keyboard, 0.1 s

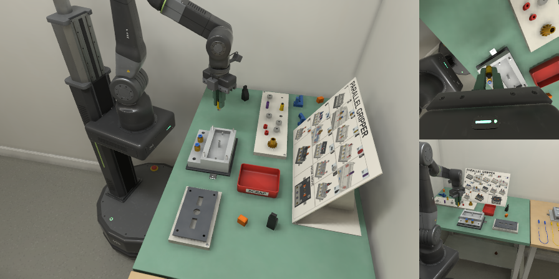R 30 619 857, 1 100 1, 75 0 -66, 13. Base. Camera 774, 0 68 73, 100 1 0

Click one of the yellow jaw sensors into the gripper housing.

> a14 f19 s5 e1 x13
